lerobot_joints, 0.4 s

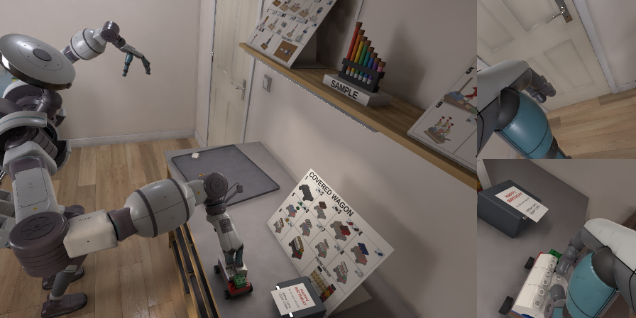R joints 150 89 -110 98 53 -98 102, 611 -774 100, 7 -2 -100, -9 -100 2, 7, tips 25 39 133, 27 78 135, 9 55 79. L joints 136 85 -64 118 83 -94 40, 599 481 329, 0 0 -100, -98 -18 0, 119, tips 21 14 152, 30 -130 154, 6 -130 154. Torso joints 280. Camera 269 -1279 866, 46 71 -53, 87 -47 11
{"right_j1.pos": 149.8, "right_j2.pos": 88.9, "right_j3.pos": -110.4, "right_j4.pos": 98.5, "right_j5.pos": 52.9, "right_j6.pos": -98.1, "right_j7.pos": 102.3, "right_grip.pos": 6, "right_thumb_x.pos": 24.7, "right_thumb_y.pos": 38.9, "right_thumb_z.pos": 133.1, "right_index_x.pos": 26.5, "right_index_y.pos": 77.8, "right_index_z.pos": 135.3, "right_middle_x.pos": 8.6, "right_middle_y.pos": 55.4, "right_middle_z.pos": 79.3, "left_j1.pos": 136.3, "left_j2.pos": 85.2, "left_j3.pos": -64.2, "left_j4.pos": 117.8, "left_j5.pos": 82.7, "left_j6.pos": -93.7, "left_j7.pos": 40.0, "left_grip.pos": 100, "left_thumb_x.pos": 21.4, "left_thumb_y.pos": 13.5, "left_thumb_z.pos": 151.9, "left_index_x.pos": 29.9, "left_index_y.pos": -129.6, "left_index_z.pos": 153.6, "left_middle_x.pos": 5.8, "left_middle_y.pos": -130.2, "left_middle_z.pos": 154.5, "t1.pos": 280.0}

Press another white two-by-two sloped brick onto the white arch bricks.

{"right_j1.pos": 149.8, "right_j2.pos": 88.9, "right_j3.pos": -110.4, "right_j4.pos": 98.5, "right_j5.pos": 52.9, "right_j6.pos": -98.1, "right_j7.pos": 102.3, "right_grip.pos": 7, "right_thumb_x.pos": 24.7, "right_thumb_y.pos": 37.9, "right_thumb_z.pos": 133.1, "right_index_x.pos": 26.6, "right_index_y.pos": 78.8, "right_index_z.pos": 135.3, "right_middle_x.pos": 8.5, "right_middle_y.pos": 55.4, "right_middle_z.pos": 79.6, "left_j1.pos": 136.3, "left_j2.pos": 85.2, "left_j3.pos": -64.2, "left_j4.pos": 117.8, "left_j5.pos": 82.7, "left_j6.pos": -93.7, "left_j7.pos": 40.0, "left_grip.pos": 100, "left_thumb_x.pos": 21.4, "left_thumb_y.pos": 13.5, "left_thumb_z.pos": 151.9, "left_index_x.pos": 29.9, "left_index_y.pos": -129.6, "left_index_z.pos": 153.6, "left_middle_x.pos": 5.8, "left_middle_y.pos": -130.2, "left_middle_z.pos": 154.5, "t1.pos": 280.0}
